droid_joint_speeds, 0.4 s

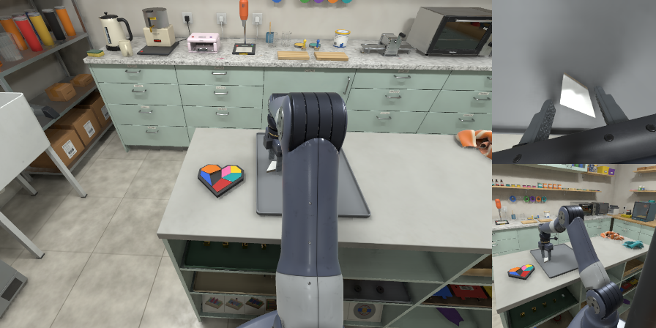R joints 20 47 61 0 72 73, 581 -192 28, 0 0 -100, -100 5 0, 59. Torso joints 418. Base. Head -20 42. Camera 20 124 591, 70 -25 -67, -34 -94 0

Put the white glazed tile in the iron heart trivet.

[0.00, 0.01, 0.01, 0.00, -0.02, 0.00, 0.47, 0.000, 0.000, 0.000, 0.000, 0.00, 0.00]
